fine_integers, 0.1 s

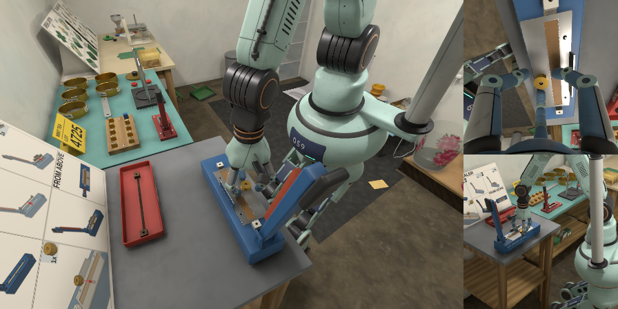R 354 68 76, 0 0 -100, 64 -77 0, 42, tips 0 -29 146, 25 14 147, -25 15 146. Base. Camera 586 342 498, -42 -61 -67, -81 58 -2
35389,6805,7608,29549,10608,1,4200,0,-2890,14645,2539,1408,14679,-2498,1487,14629,0,0,0

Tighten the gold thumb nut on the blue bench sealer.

35382,6791,7620,26698,16520,7,4169,0,-2871,14641,2530,1396,14685,-2559,1505,14626,-7,7,0
